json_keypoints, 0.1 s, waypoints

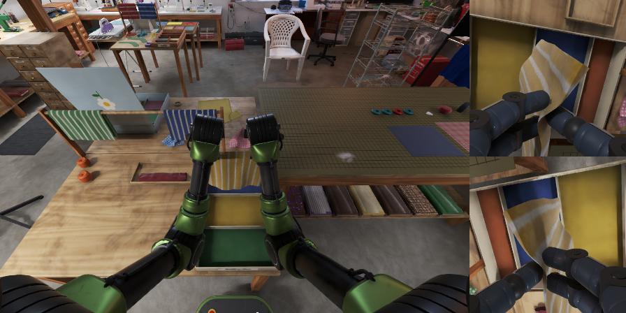R 599 -82 357, 17 -1 -99, -98 6 -17, 0, tips 0 -12 144, 12 4 146, -12 5 146. L 601 75 356, 17 2 -98, 98 7 17, 0, tips 0 7 144, 12 -7 146, -12 -8 145. Base. Head 0 48. Camera 113 -4 881, 67 0 -74, 0 -100 0
{"right": {"points": [578.4, -80.6, 475.2, 608.4, -82.7, 358.7, 588.8, -81.5, 355.3], "thumb": [0.0, -12.1, 144.4], "index": [11.5, 4.2, 146.2], "middle": [-11.5, 4.6, 145.6]}, "left": {"points": [580.2, 73.1, 474.7, 610.8, 76.0, 358.2, 591.1, 74.5, 354.7], "thumb": [0.0, 6.8, 143.7], "index": [11.5, -7.2, 146.0], "middle": [-11.5, -8.2, 145.3]}, "base": [0.0, 0.0, 0.000], "head": [-0.002, 0.837]}

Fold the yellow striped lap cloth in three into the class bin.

{"right": {"points": [578.1, -79.1, 475.6, 608.6, -81.5, 359.1, 588.2, -80.2, 355.5], "thumb": [0.0, -9.2, 143.1], "index": [11.5, 1.0, 144.7], "middle": [-11.5, 2.0, 144.4]}, "left": {"points": [579.8, 74.1, 474.6, 610.6, 76.8, 358.3, 591.0, 75.3, 354.7], "thumb": [0.0, 4.9, 142.7], "index": [11.5, -5.8, 145.0], "middle": [-11.5, -6.7, 144.9]}, "base": [-2.6, -14.0, 0.000], "head": [-0.004, 0.837]}
